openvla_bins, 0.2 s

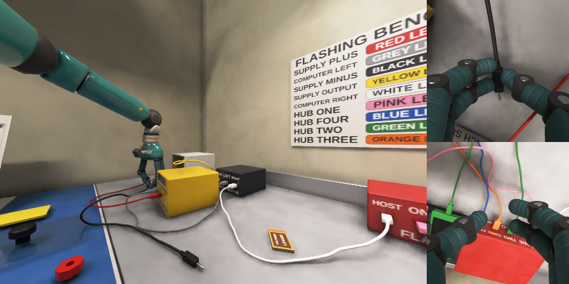R 362 -27 78, 0 100 0, -92 0 40, 21, tips 0 -19 146, 12 19 147, -12 19 147. L -227 151 520, 0 100 0, -97 0 25, 4, tips 0 11 145, 12 -10 146, -12 -10 146. Base. Head 36 0. Camera 187, 0 -100 0

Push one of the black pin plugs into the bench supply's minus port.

128 128 128 128 128 128 43 128 128 128 128 128 128 128 128 128 128 127 128 128 128 128 0 128 128 128 128 128 128 128 128 128 128 128 128 128 128
